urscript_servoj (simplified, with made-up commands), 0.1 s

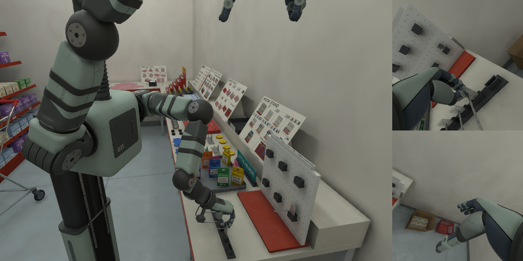R joints 155 -2 0 25 28 -93 -26, 527 -213 1554, 0 0 -100, 100 0 0, 81, tips 13 -10 103, 18 89 104, 3 89 105, -11 90 102. L joints 98 -17 41 96 73 26 55, 468 47 896, 12 6 -99, -88 -45 -13, 0, tips 13 -33 104, 20 -45 105, 6 -45 105, -9 -35 49. Torso joints 840. Base. Camera 545 -596 1523, -26 89 -38, 96 28 0
right: servoj([2.6967, -0.0413, -0.0064, 0.4332, 0.4963, -1.6227, -0.4619])
right: rq_move(0)
right: set_thumb([0.013, -0.010, 0.103])
right: set_index([0.018, 0.089, 0.104])
right: set_middle([0.003, 0.089, 0.105])
right: set_ring([-0.011, 0.090, 0.102])
left: servoj([1.7143, -0.2966, 0.7120, 1.6739, 1.2796, 0.4488, 0.9611])
left: rq_move(255)
left: set_thumb([0.013, -0.033, 0.104])
left: set_index([0.020, -0.045, 0.105])
left: set_middle([0.006, -0.045, 0.105])
left: set_ring([-0.009, -0.035, 0.049])
set_torso([0.840])
set_base([0.000, 0.000, 0.0000])

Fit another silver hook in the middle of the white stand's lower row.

left: servoj([1.8246, -0.2506, 0.7622, 1.7603, 1.2978, 0.4060, 0.9496])
left: set_thumb([0.014, -0.043, 0.100])
left: set_index([0.019, -0.039, 0.102])
left: set_middle([0.005, -0.039, 0.102])
left: set_ring([-0.009, -0.035, 0.047])
